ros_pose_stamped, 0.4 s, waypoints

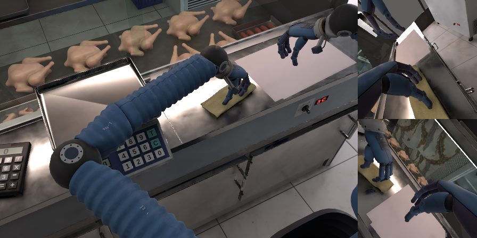R 669 -277 134, 8 2 -100, 96 26 9, 30, tips 15 19 145, 23 64 142, 6 64 142, -11 65 137. L 685 -71 27, 0 2 -100, -23 97 2, 55, tips 14 -6 144, 23 -77 142, 6 -76 142, -11 -77 138. Camera 46 425 898, 57 -26 -78, -44 -90 -2
right_pose: {position: {x: 0.6694, y: -0.2767, z: 0.1340}, orientation: {x: 0.607, y: 0.793, z: 0.034, w: 0.027}}
right_gripper: {position: 0.0300}
right_thumb: {thumb_x: 0.0147, thumb_y: 0.0189, thumb_z: 0.1447}
right_index: {index_x: 0.0230, index_y: 0.0639, index_z: 0.1423}
right_middle: {middle_x: 0.0061, middle_y: 0.0639, middle_z: 0.1421}
right_ring: {ring_x: -0.0107, ring_y: 0.0646, ring_z: 0.1372}
left_pose: {position: {x: 0.6848, y: -0.0714, z: 0.0270}, orientation: {x: -0.118, y: 0.993, z: 0.010, w: 0.000}}
left_gripper: {position: 0.0554}
left_thumb: {thumb_x: 0.0144, thumb_y: -0.0061, thumb_z: 0.1436}
left_index: {index_x: 0.0233, index_y: -0.0766, index_z: 0.1422}
left_middle: {middle_x: 0.0064, middle_y: -0.0764, middle_z: 0.1419}
left_ring: {ring_x: -0.0106, ring_y: -0.0767, ring_z: 0.1377}

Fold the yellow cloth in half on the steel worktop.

right_pose: {position: {x: 0.6685, y: -0.2762, z: 0.1347}, orientation: {x: 0.605, y: 0.795, z: 0.035, w: 0.026}}
right_thumb: {thumb_x: 0.0144, thumb_y: 0.0181, thumb_z: 0.1447}
right_middle: {middle_x: 0.0061, middle_y: 0.0647, middle_z: 0.1421}
right_ring: {ring_x: -0.0110, ring_y: 0.0644, ring_z: 0.1374}
left_pose: {position: {x: 0.6768, y: -0.0742, z: 0.0230}, orientation: {x: -0.117, y: 0.993, z: 0.011, w: -0.002}}
left_gripper: {position: 0.0560}
left_thumb: {thumb_x: 0.0139, thumb_y: -0.0060, thumb_z: 0.1436}
left_index: {index_x: 0.0226, index_y: -0.0771, index_z: 0.1418}
left_middle: {middle_x: 0.0063, middle_y: -0.0770, middle_z: 0.1426}
left_ring: {ring_x: -0.0106, ring_y: -0.0769, ring_z: 0.1377}
